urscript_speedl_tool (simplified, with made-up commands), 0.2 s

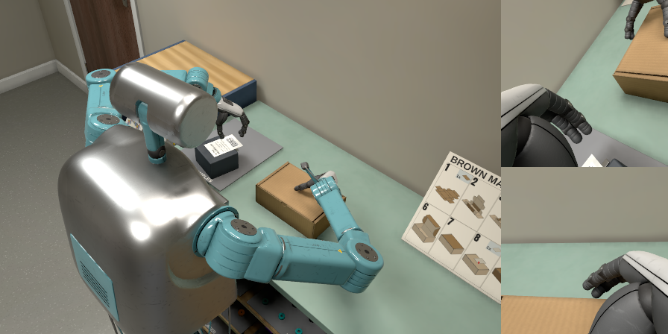R 189 1059 1093, -48 69 54, 81 11 58, 91, tips 16 -6 124, 21 100 125, 4 100 125. L -65 978 1242, -3 100 -10, -95 -5 -30, 50, tips 15 -14 124, 21 -79 126, 4 -80 125. Base. Camera 1146, 0 67 74, 100 0 0

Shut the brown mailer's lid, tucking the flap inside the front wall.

right: speedl(in_tool([0.000, 0.000, 0.000, 0.00, 0.00, 0.00]), a=5)
right: rq_move(12)
right: set_thumb([0.000, 0.000, 0.000])
right: set_index([0.000, 0.000, 0.000])
right: set_middle([0.000, 0.000, 0.000])
left: speedl(in_tool([-0.138, -0.046, -0.017, -0.18, -0.10, -0.63]), a=5)
left: rq_move(120)
left: set_thumb([0.000, 0.000, 0.000])
left: set_index([0.000, 0.000, 0.000])
left: set_middle([0.000, 0.000, 0.000])
set_base([0.000, 0.000, 0.00])
